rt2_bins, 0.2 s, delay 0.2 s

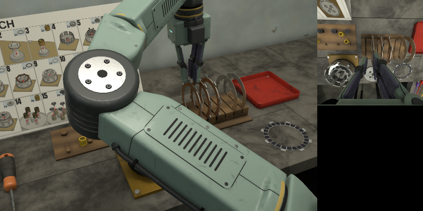R 723 -121 154, 0 -4 -100, -16 -99 4, 14. Base. Camera 167 286 538, 71 -41 -57, -51 -86 -3

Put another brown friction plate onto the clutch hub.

0 128 127 126 128 128 128 225 128 128 128
